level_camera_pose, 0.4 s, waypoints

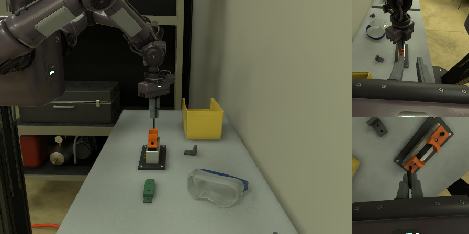R -71 313 1030, 0 100 0, -68 0 -73, 4. L -102 149 1217, -5 50 -87, -100 0 5, 24. Base. Camera 460, 1 30 95, 100 -2 0
R482578507500600500432500427004 L474537554495550413400500505024 B500500500

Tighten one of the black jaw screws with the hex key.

R482579508500600500432500426000
